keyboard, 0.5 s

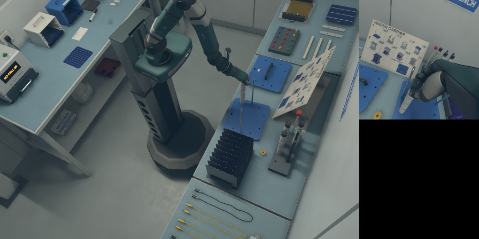R 138 1316 1015, 23 94 25, 75 -1 -66, 18, tips 16 29 125, 25 61 127, 6 62 125. Base. Camera 1564, -14 85 52, 99 16 0

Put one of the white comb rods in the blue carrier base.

> d4 f2 s1 x15
